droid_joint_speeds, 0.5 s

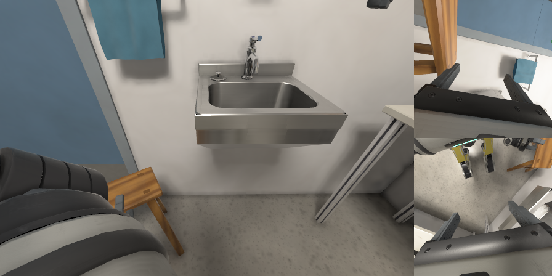R joints 158 6 -105 75 -24 104 -112, 279 17 1090, 0 0 -100, 0 100 0, 110. L joints -55 10 0 107 76 79 -138, 125 445 591, 44 89 16, -7 -14 99, 100. Torso joints 185. Head 44 36. Camera 102 61 1074, 57 56 -59, 70 -71 0

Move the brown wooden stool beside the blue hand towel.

[0.00, 0.00, 0.00, 0.00, 0.00, 0.00, 0.00, 0.00, 0.13, -0.09, 0.02, -0.28, 0.42, -0.14, 0.05, 0.09, -0.001, 0.00, 0.00]
